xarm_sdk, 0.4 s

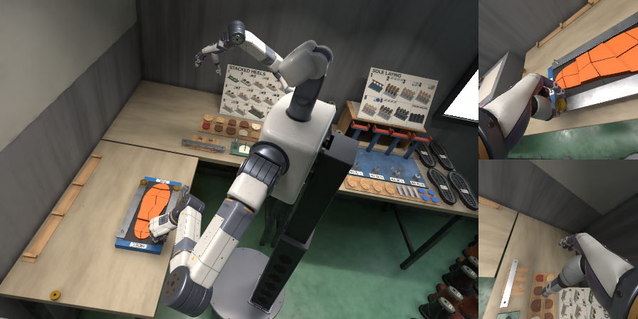R 538 -317 432, 0 0 -100, 100 0 0, 96, tips 15 -12 123, 21 106 124, 4 106 125, -13 107 122, -28 104 102. L 349 294 55, 0 0 -100, -83 -56 0, 5, tips -2 -33 124, 30 -59 126, 7 -45 70, -10 -42 62, -22 -41 56. Camera -39 786 1066, 22 -70 -68, -89 -43 16
right.set_servo_cartesian([538.0, -317.2, 431.9, -180.0, 0.0, 90.0])
right.set_gripper_position(850)
right.move_thumb(15.0, -12.0, 123.1)
right.move_index(21.1, 105.6, 124.2)
right.move_middle(4.0, 106.2, 125.3)
right.move_ring(-12.5, 106.7, 121.6)
right.move_little(-28.1, 104.4, 102.2)
left.set_servo_cartesian([349.4, 294.5, 55.2, 179.9, 0.1, -55.9])
left.set_gripper_position(42)
left.move_thumb(-1.5, -32.5, 124.2)
left.move_index(29.6, -59.3, 126.0)
left.move_middle(6.8, -45.1, 69.5)
left.move_ring(-10.0, -42.2, 61.8)
left.move_little(-21.9, -40.6, 56.3)

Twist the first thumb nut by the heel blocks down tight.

right.set_servo_cartesian([538.1, -316.9, 432.0, -180.0, 0.0, 90.0])
left.set_servo_cartesian([349.4, 294.8, 54.7, 179.8, 0.1, -56.0])
left.set_gripper_position(158)
left.move_thumb(6.5, -23.1, 124.2)
left.move_index(22.5, -69.2, 125.9)
left.move_middle(6.8, -45.2, 68.9)
left.move_ring(-10.0, -42.2, 61.3)
left.move_little(-21.5, -40.6, 55.5)
